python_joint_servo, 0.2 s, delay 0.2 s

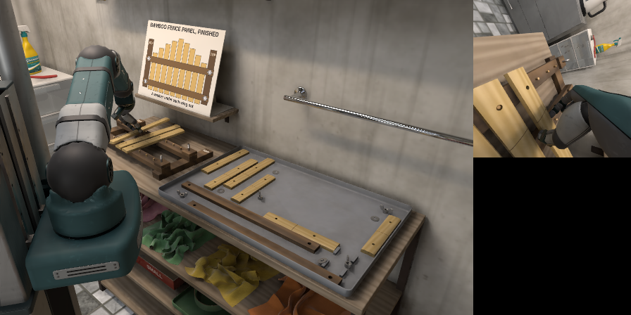R joints -85 62 59 22 -49, 136 751 72, 47 13 -87, -54 82 -17, 18, tips 15 24 125, 15 69 126, 6 45 63. Torso joints 618. Base. Camera 202 -667 650, 21 86 -46, 97 -23 0
arm.servo_j([-1.490, 1.080, 1.026, 0.390, -0.862])
arm.gripper.move(0.018)
arm.move_thumb(0.015, 0.024, 0.125)
arm.move_index(0.015, 0.069, 0.126)
arm.move_middle(0.006, 0.045, 0.063)
torso.move(0.618)
base.move(0.000, 0.000, 0.000)

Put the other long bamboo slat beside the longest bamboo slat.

arm.servo_j([-1.488, 1.088, 1.023, 0.387, -0.876])
arm.gripper.move(0.003)
arm.move_thumb(0.017, 0.044, 0.119)
arm.move_index(0.018, 0.050, 0.120)
